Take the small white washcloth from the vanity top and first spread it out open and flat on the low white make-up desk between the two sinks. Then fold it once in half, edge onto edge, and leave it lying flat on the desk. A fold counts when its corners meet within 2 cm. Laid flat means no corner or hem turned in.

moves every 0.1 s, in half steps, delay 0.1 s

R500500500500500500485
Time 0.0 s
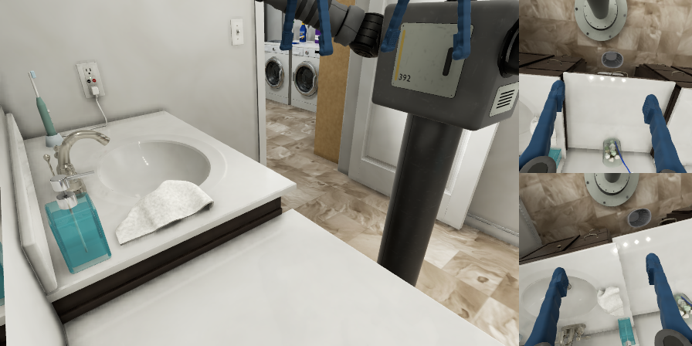C528 R525526440501600500554500416124e503486517 L573524400500600500555500416124e618481334

R491506494499500501500
R480514486497500503469
R457532469496500507500
R433552448492500511460
R410570431490498516460
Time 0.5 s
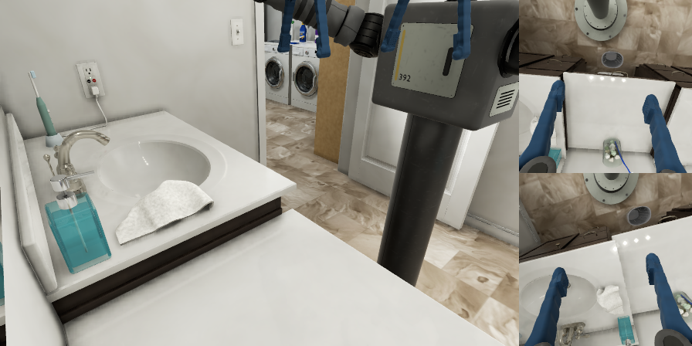C528 R522529438499600499554500416122e502488516 L573524400500600500555500416124e618481334

R396580420487498518460
R386586416486498520476
R383588413485498521475e480560463
R382590412483498523500e481564462
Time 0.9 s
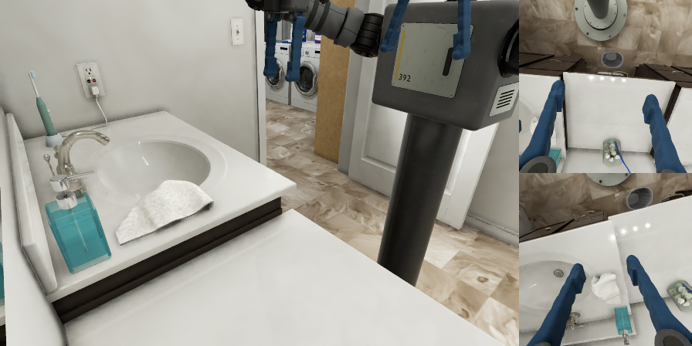C528 R507541426490599493555499417057e500495510 L573524400500600500555500416124e618481334

R382590412485498524484e484566459
R380590410485498524500e487566456
R382588412485498524493
R382588412483498523500
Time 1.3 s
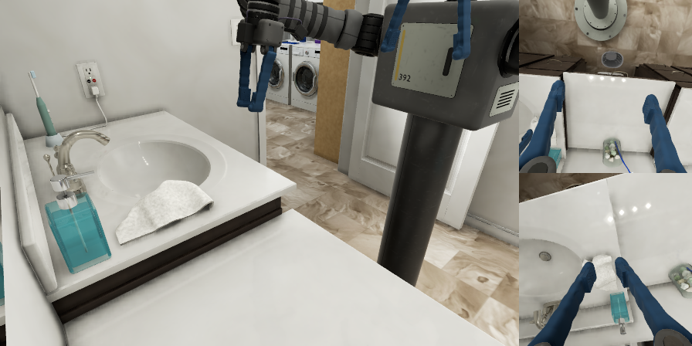C528 R489554413480597486556500417027e497504503 L573524400500600500555500416124e618481334

R383586413485500521500
R385582415486500520500
R388576415487500518500
R390570417490498516500
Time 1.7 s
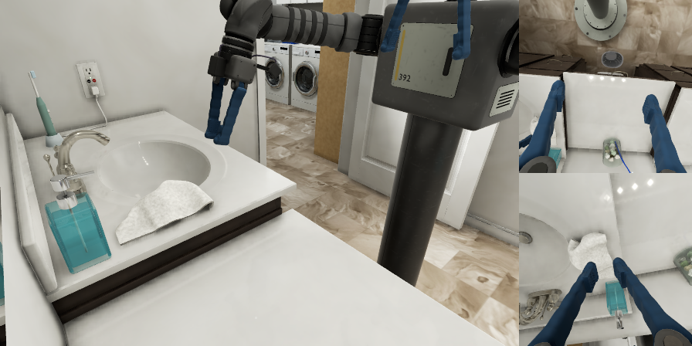C528 R471567400470593479556500417025e497513495 L573524400500600500555500416124e618481334

R393562420492498514500e515558425
R396556423492498511500
R400552427493500510500
R415546438494500509500
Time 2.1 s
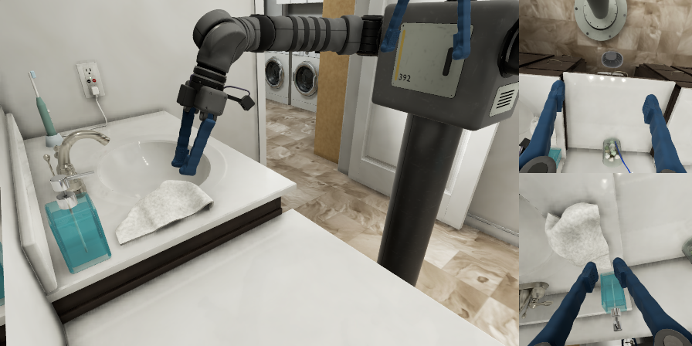C528 R455577388465590476557500418025e500521483 L573524400500600500555500416124e618481334

R433536451
R456524468496500507500
R476512482
R489506492
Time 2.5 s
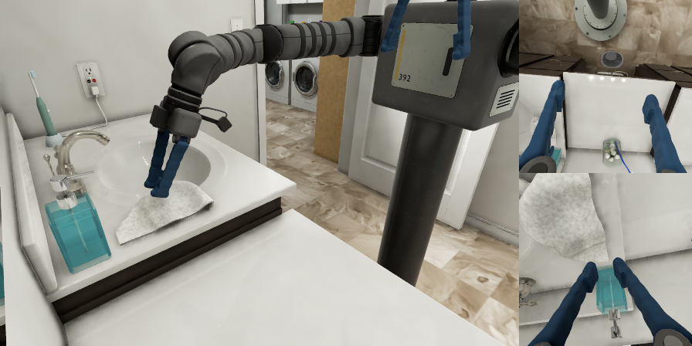C528 R445583381462589474557500418025e504525473 L573524400500600500555500416124e618481334

hold
hold
hold
hold
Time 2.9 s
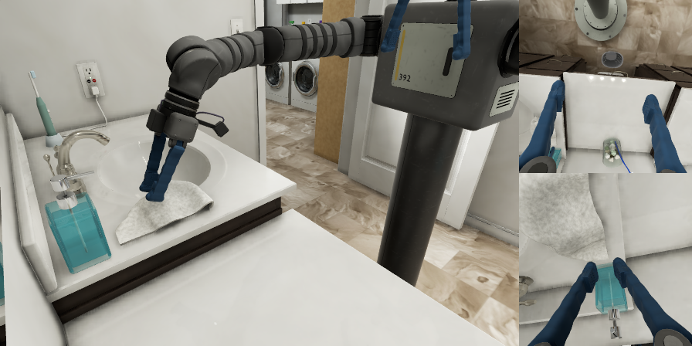C528 R444583380461588473557500418025e504525473 L573524400500600500555500416124e618481334

R494508497
R487518493499502501500
R477538486497504503500
R469554480497506503500
R466564478497506503500
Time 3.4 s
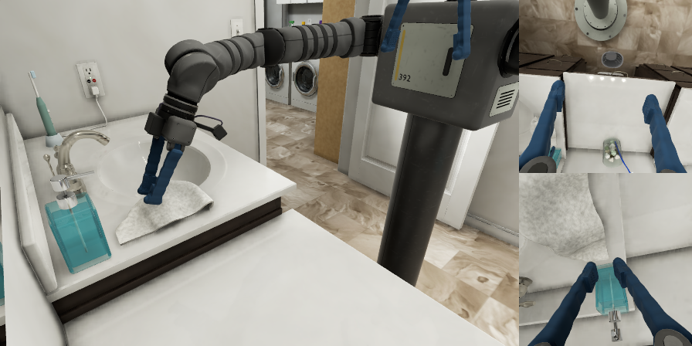C528 R442586379460588473556500417025e506528470 L573524400500600500555500416124e618481334

R466562478499504504500
R470556482
R476546485
R483536489
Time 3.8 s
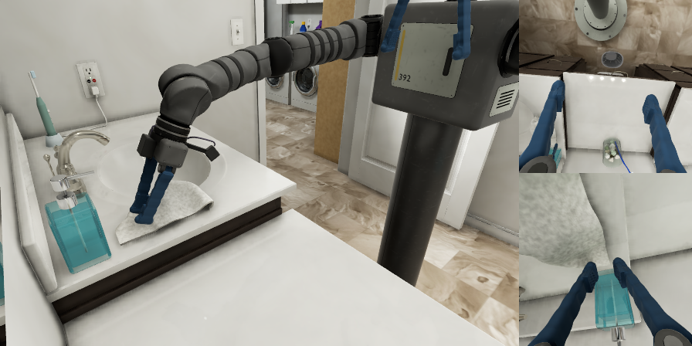C528 R437595376459587473554500416025e512533461 L573524400500600500555500416124e618481334

R489524492
R493514496499500501500
hold
hold
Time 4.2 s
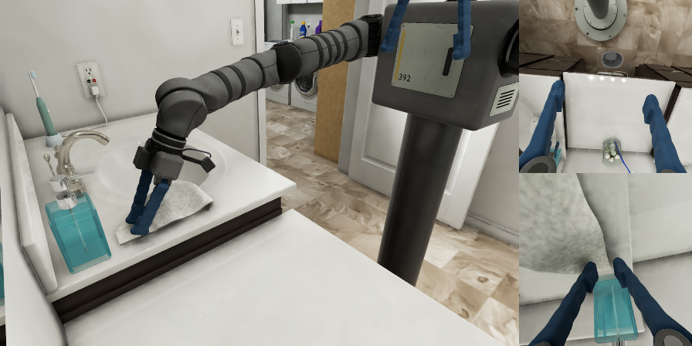C528 R435599374458587473554500416025e515535457 L573524400500600500555500416124e618481334

hold
hold
R494504497497502503500
R490508493497502506500
R484512490496502507500
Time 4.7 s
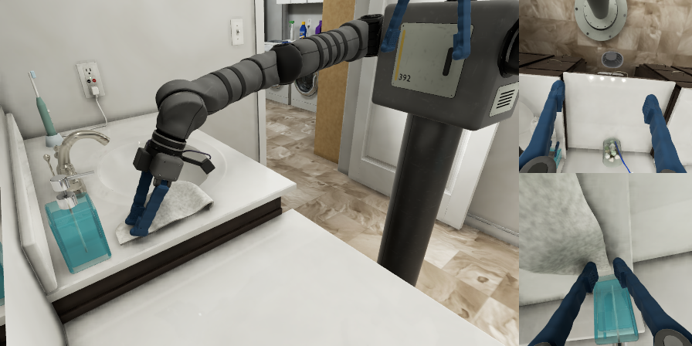C528 R435600374458586473554500416025e515535457 L573524400500600500555500416124e618481334

R484512487494500509500
hold
hold
R496502499
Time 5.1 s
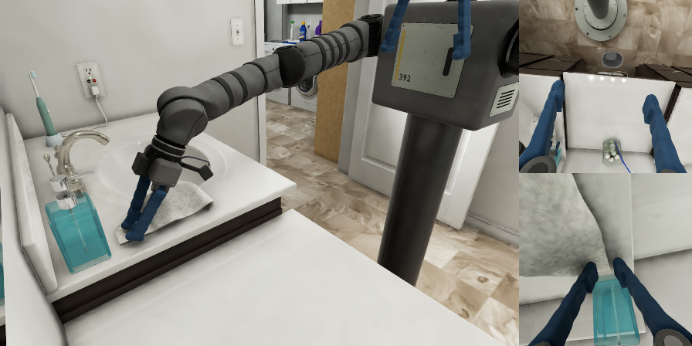C528 R433601373454584471554500416025e517537455 L573524400500600500555500416124e618481334

hold
hold
hold
hold
R499504499497500503500
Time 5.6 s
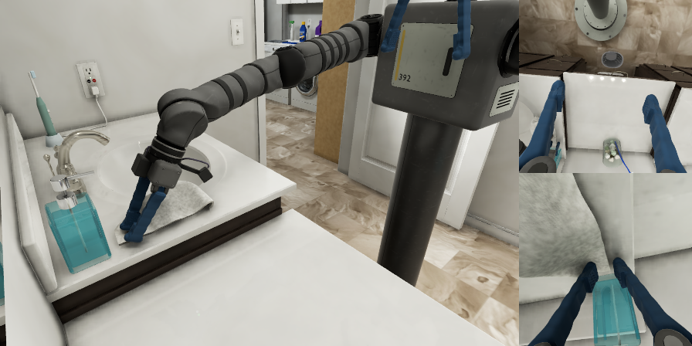C528 R432601373454584470554500416025e517537455 L573524400500600500555500416124e618481334

R497508497497500506500
R494510497
R496510496
R499506499
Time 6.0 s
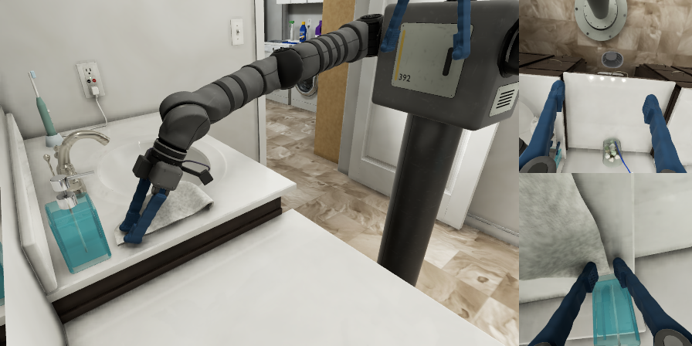C528 R432602372452582470554500416025e515538457 L573524400500600500555500416124e618481334

hold
hold
hold
hold
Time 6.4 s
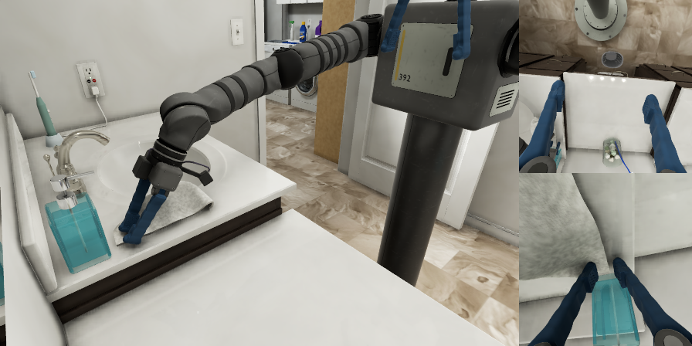C528 R432602372451582470554501416025e516538456 L573524400500600500555500416124e618481334

R499506501499500499487
R496506504
R494506509499500499474
R493506510
R493504510
R494504509
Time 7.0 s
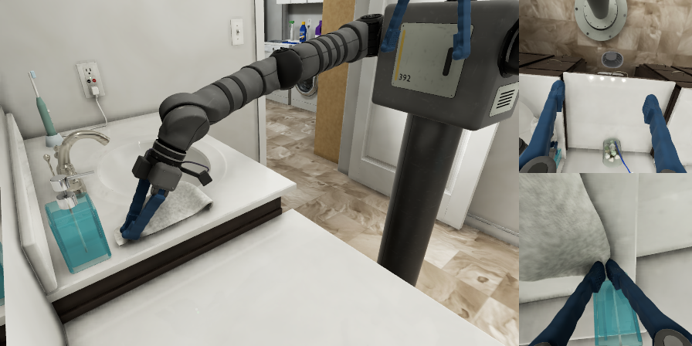C528 R431602373452582469554500416001e515538458 L573524400500600500555500416124e618481334

hold
hold
R497506503
hold
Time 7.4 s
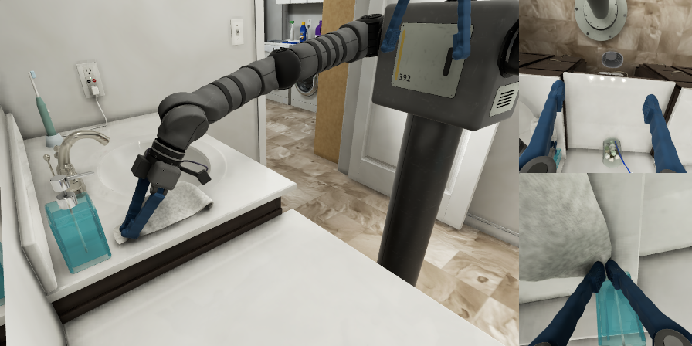C528 R431602374452582469554500416001e514538459 L573524400500600500555500416124e618481334

R499506501
R500506500
hold
hold
R503494503 L496506496501492504491
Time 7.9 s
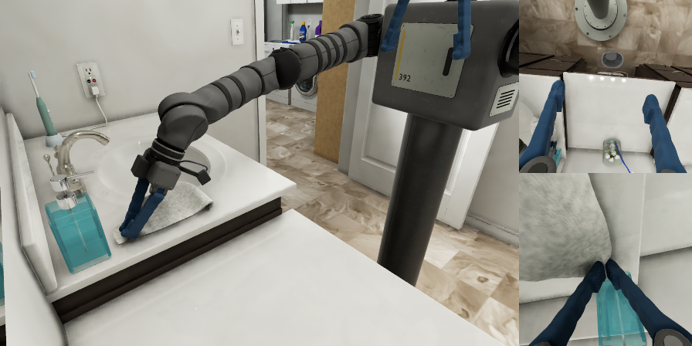C528 R431602374452582469554500416001e514538458 L573524400500600500555500416124e618481334

R509478506 L489512492504482507482
R517452514 L479522482509466514500
R527426521 L470532476514450520473
R534406528 L463540469520438525500
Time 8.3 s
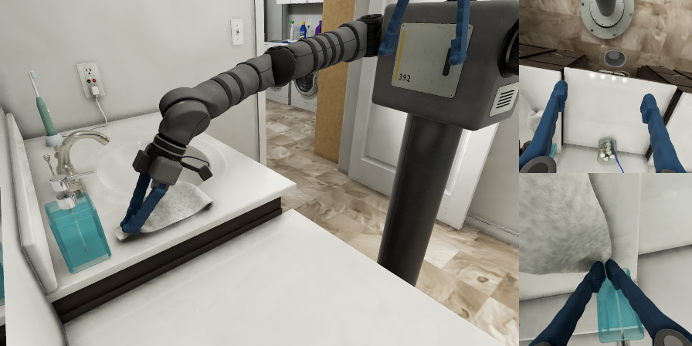C528 R432599375451582469554500416001e511537462 L571526399495600502563505422106e619483332

R541398529499504496500 L457544466524430527491
R543396528494514489500 L456546465529426528500
R545402522490528482500 L454546464531426525491
R547410515483546472500 L456546462534426525500
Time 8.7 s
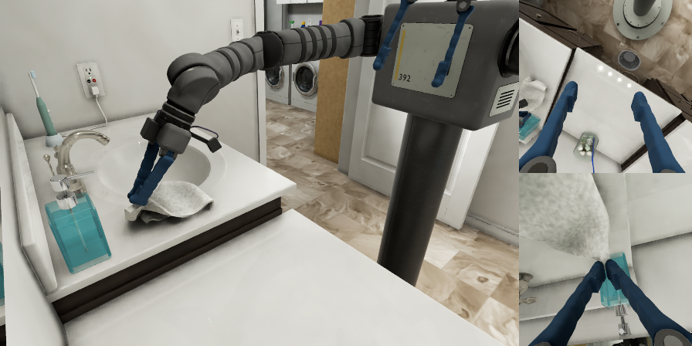C528 R438582379452582470549496413001e503526476 L564533393477597511586525456079e628498324

R550416509480560463500 L456546462538428524492
R550420507477570461500 L456546462543428522500
R552422504477574458500 L456546462544430521491
R552424504478578459500 L456546462548432519500
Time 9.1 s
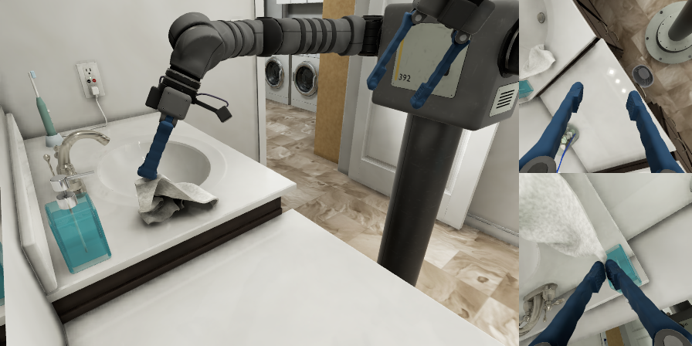C528 R446570381459588474516479403001e503518475 L557540387460590519591541497062e638511319

R552426504480578461500e520458469 L457546464551434517491
R552426504481580462500 L456546462554436517500
R552426504483580463500 L456546462555438515491
R552426504486582463500 L456546462560440514500
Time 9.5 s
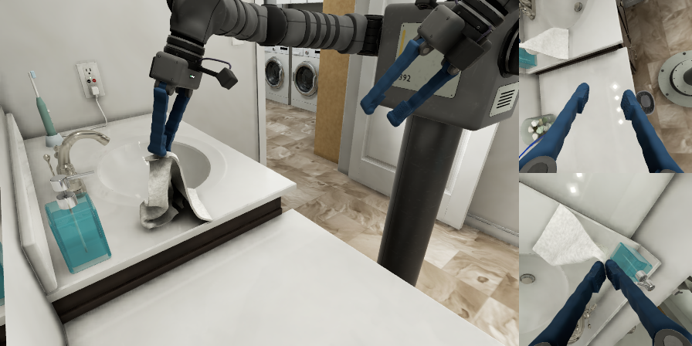C528 R454558381468593480471470409001e506512470 L550547382445580526581543539044e649523317

R552426504487584465500 L457546461562442514491
R552432504490584468500 L457546461565446511500
R552438504490586470500 L459544462565448511496
R552450504488586475500 L459542462567452509500
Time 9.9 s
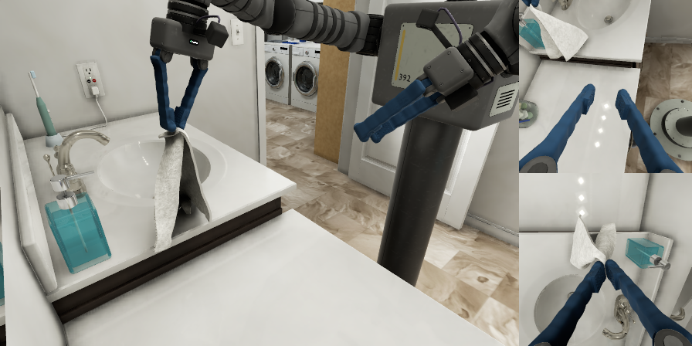C528 R461548382477596486430473433001e511504464 L543554376433566533563528573031e660531318

R551462502488586477500 L462540465565456508500
R551474502489586480500 L467534471555466507500
R551480502490588482500 L476526479542476505500
R550482504489588483500e500498500 L486516486
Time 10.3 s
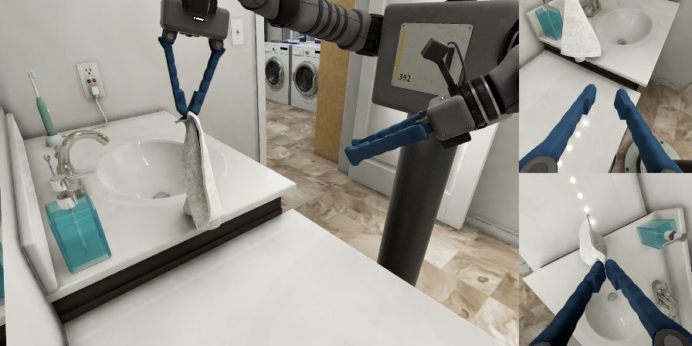C528 R469542382482598489406480473001e513501463 L538560371424553537546505589031e666536320

R551482505489590483500 L493508493513492501500
R551484505490590485500 L496502496504496501500
R551482505491590483500
R551482502493588485500 L500500500
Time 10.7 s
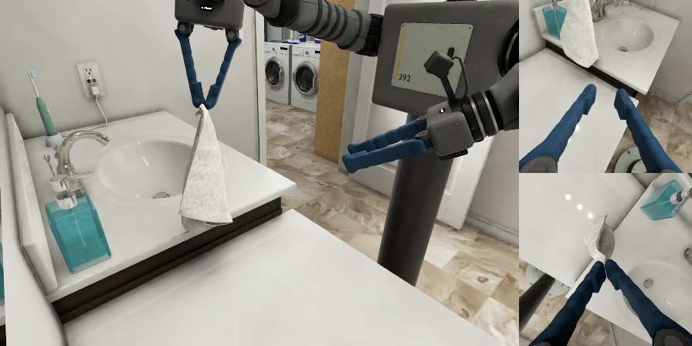C528 R477540383486599491403488520001e513501464 L537561370422550537543500590031e667537320

R551482502493588485500
R551482502494590486500
R552482504494590486500
R552482504496590487500e508480500
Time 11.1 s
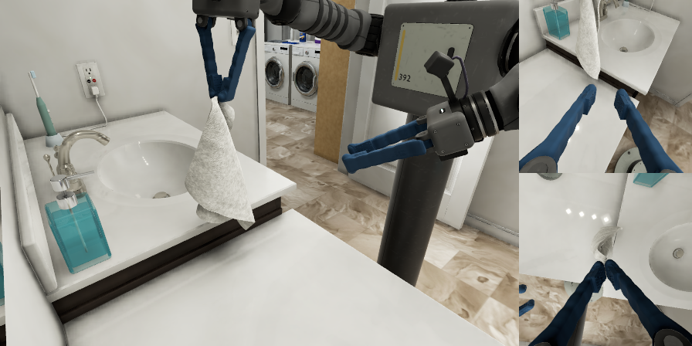C528 R485537383489599493422496562000e514499463 L537561370422550537543500590031e667537320

R552484504496590487500e507480501
R550484504497590489500e508476500
R550482504497590489500e510478499
R550482504499590490500
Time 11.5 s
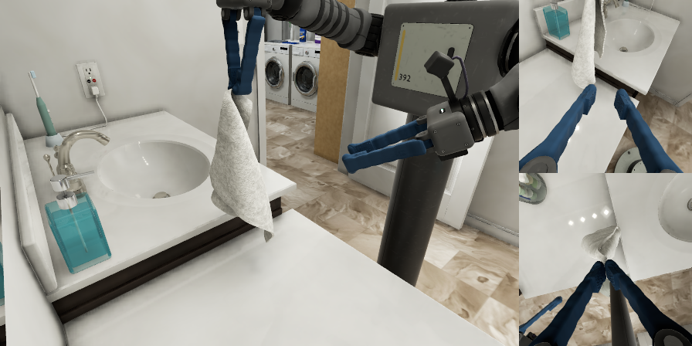C528 R492534383492600496459501591000e515496463 L537561370422550537543500590031e667537320

R552482504500590489500
R551482502500590489500e510484496
R551482502501590490500
R550482504501588493500
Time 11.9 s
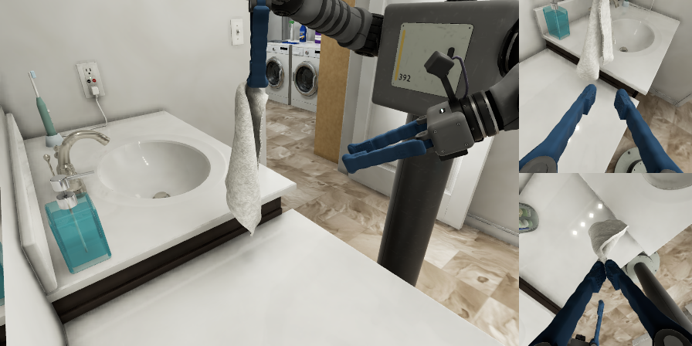C528 R499532384496600498499502600000e516495463 L537561370422550537543500590031e667537320

R548484502501584493500e508484497
R540486503501570493500
R528490503503552494500
R517496503501532496500
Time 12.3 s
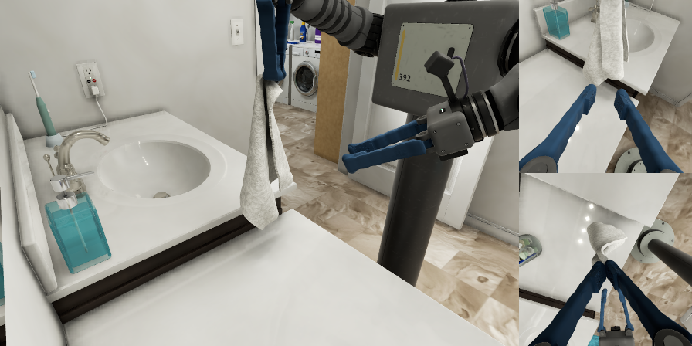C528 R507529384499600500543501590000e517492462 L537561371422550537543500590031e667537320

R508498500
hold
hold
hold
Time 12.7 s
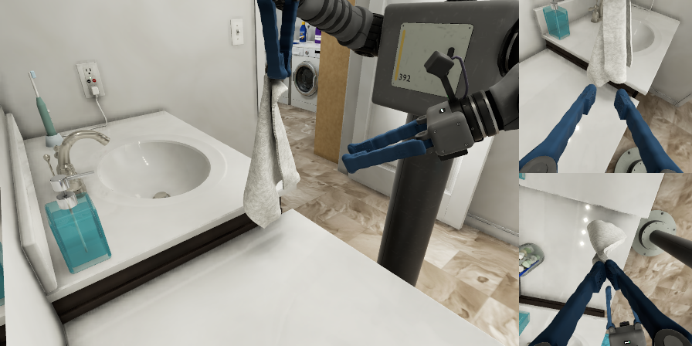C528 R508529384500600500549500587000e517492462 L537561370422550537543500590031e667537320

hold
hold
hold
hold
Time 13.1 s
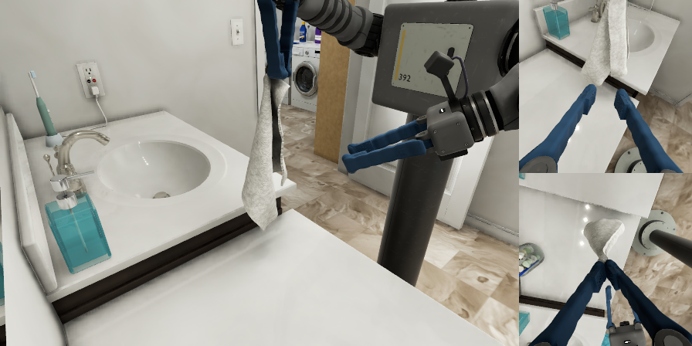C528 R508529384500600500549500587000e517492462 L537561370422550537543500590031e667537320

hold
hold
hold
hold
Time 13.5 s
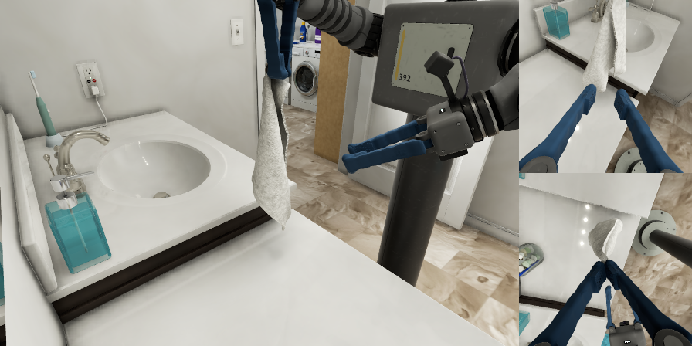C528 R508529384500600500549500587000e517492462 L537561370422550537543500590031e667537320

hold
hold
hold
hold
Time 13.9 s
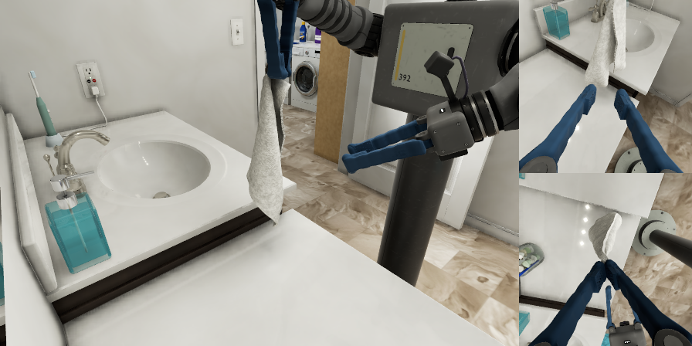C528 R508529384500600500549500587000e517492462 L537561370422550537543500590031e667537320

hold
hold
hold
hold
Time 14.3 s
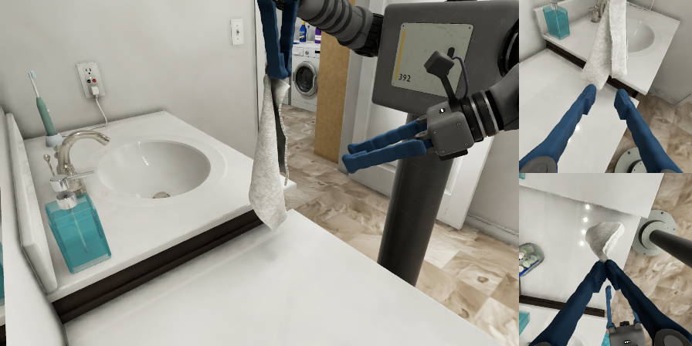C528 R508529384500600500549500587000e517492462 L537561370422550537543500590031e667537320

hold
hold
hold
hold
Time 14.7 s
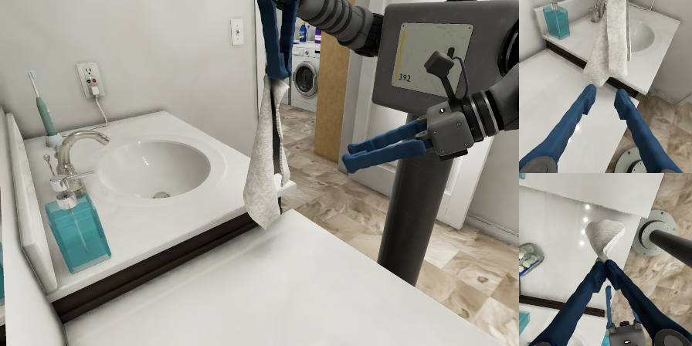C528 R508529384500600500549500587000e517492462 L537561370422550537543500590031e667537320

hold
hold
hold
hold
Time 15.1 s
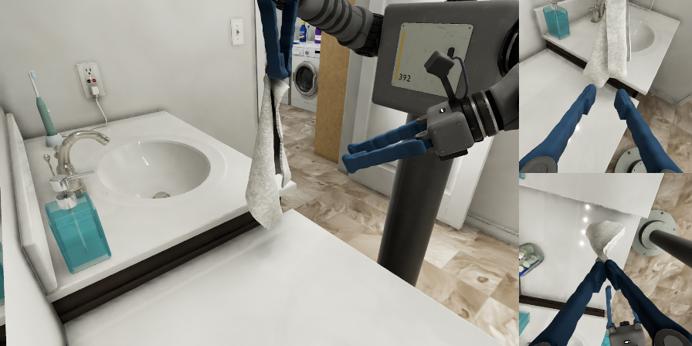C528 R508529384500600500549500587000e517492462 L537561370422550537543500590031e667537320

hold
hold
hold
hold
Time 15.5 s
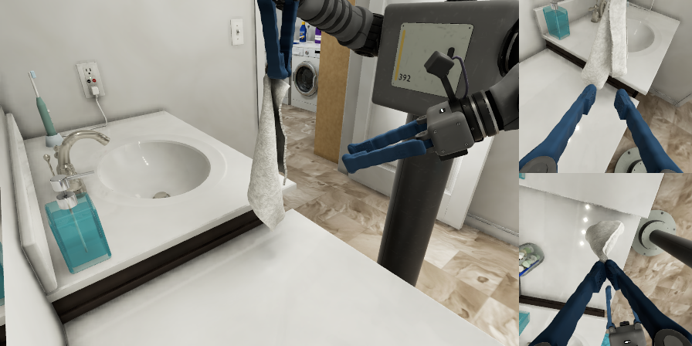C528 R508529384500600500549500587000e517492462 L537561370422550537543500590031e667537320

hold
hold
hold
hold
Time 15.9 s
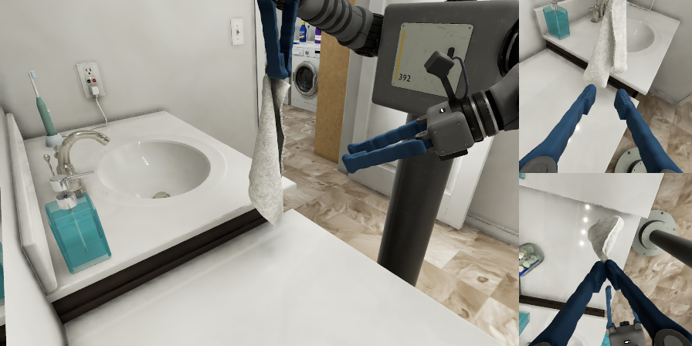C528 R508529384500600500549500587000e517492462 L537561370422550537543500590031e667537320

hold
hold
hold
hold
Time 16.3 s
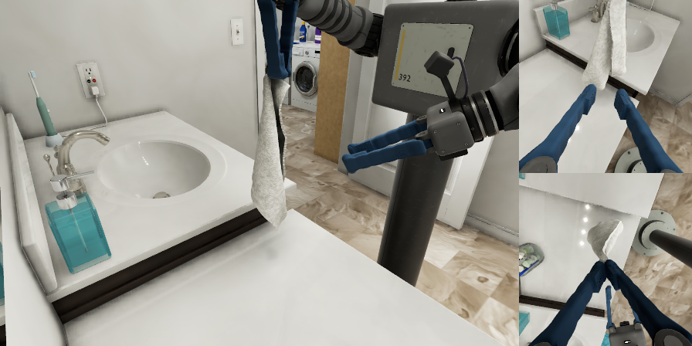C528 R508529384500600500549500587000e517492462 L537561370422550537543500590031e667537320

hold
hold
hold
hold
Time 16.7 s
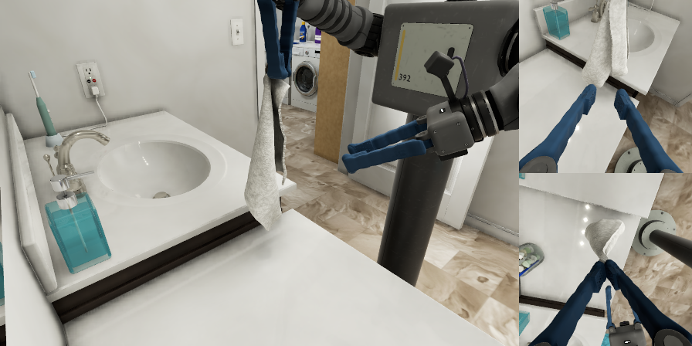C528 R508529384500600500549500587000e517492462 L537561370422550537543500590031e667537320

hold
hold
hold
hold
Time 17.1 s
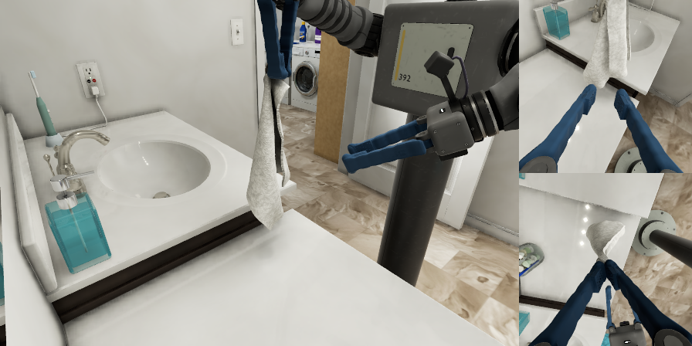C528 R508529384500600500549500587000e517492462 L537561370422550537543500590031e667537320

hold
hold
hold
hold
